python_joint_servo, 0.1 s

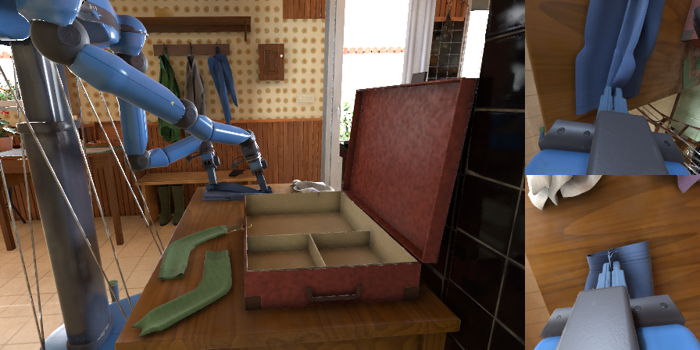R joints -47 54 22 -16 -67 53, 567 221 31, 31 -5 -95, -2 -100 5, 5. L joints 40 -10 115 36 -115 -30, 345 284 46, 19 -54 -82, -11 -84 53, 6. Torso joints 617. Base. Camera 503 -972 388, 5 97 -24, 100 -6 -2
right.servo_j([-0.820, 0.938, 0.388, -0.286, -1.164, 0.921])
right.gripper.move(0.005)
left.servo_j([0.704, -0.166, 2.016, 0.633, -2.007, -0.526])
left.gripper.move(0.006)
torso.move(0.617)
base.move(0.000, 0.000, 0.000)

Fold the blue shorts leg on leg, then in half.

right.servo_j([-0.822, 0.902, 0.460, -0.283, -1.181, 0.908])
right.gripper.move(0.004)
left.servo_j([0.696, -0.159, 2.016, 0.591, -2.008, -0.529])
left.gripper.move(0.008)
